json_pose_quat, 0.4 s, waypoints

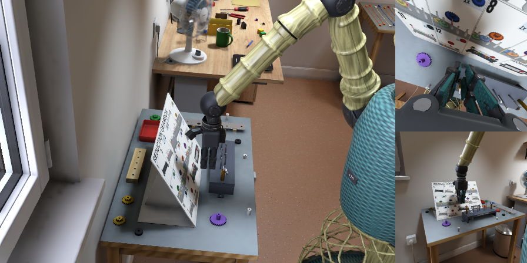R 654 -169 139, 0 1 -100, -20 -98 -1, 12. Camera 1021 1069 1123, -21 -81 -55, -98 21 7
{"arm": {"position": [0.654, -0.169, 0.139], "rotation": [0.005, -0.995, 0.100, 0.002], "gripper": 0.012}}

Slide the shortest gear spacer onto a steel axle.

{"arm": {"position": [0.602, -0.243, 0.166], "rotation": [0.000, -0.999, 0.043, 0.003], "gripper": 0.009}}
